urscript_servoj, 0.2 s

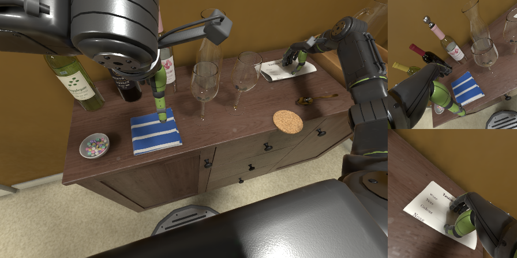R joints 50 57 -20 54 67 -68 -24, 564 -579 29, 1 0 -100, 100 4 1, 42, tips 15 18 124, 21 75 126, 4 75 125, -12 75 122, -28 78 110. L joints 119 16 -88 121 83 -94 105, 362 -18 209, 0 0 -100, -100 0 0, 96, tips 15 12 123, 21 -106 124, 4 -106 125, -13 -107 122, -28 -104 102. Torso joints 317. Camera 90 -22 473, 53 -15 -83, -28 -96 0
servoj([0.8732, 0.9869, -0.3550, 0.9341, 1.1651, -1.1784, -0.4207]) # right
rq_move(145) # right
set_thumb([0.015, 0.018, 0.124]) # right
set_index([0.021, 0.075, 0.126]) # right
set_middle([0.004, 0.075, 0.125]) # right
set_ring([-0.012, 0.075, 0.122]) # right
set_little([-0.028, 0.078, 0.110]) # right
servoj([2.0736, 0.2773, -1.5324, 2.1178, 1.4537, -1.6412, 1.8357]) # left
rq_move(0) # left
set_thumb([0.015, 0.012, 0.123]) # left
set_index([0.021, -0.106, 0.124]) # left
set_middle([0.004, -0.106, 0.125]) # left
set_ring([-0.013, -0.107, 0.122]) # left
set_little([-0.028, -0.104, 0.102]) # left
set_torso([0.317])

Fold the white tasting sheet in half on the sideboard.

servoj([0.7894, 1.0635, -0.2931, 1.0614, 1.2742, -1.2310, -0.4756]) # right
rq_move(147) # right
set_thumb([0.015, 0.019, 0.124]) # right
set_index([0.021, 0.076, 0.126]) # right
servoj([2.0754, 0.2779, -1.5308, 2.1212, 1.4551, -1.6423, 1.8383]) # left
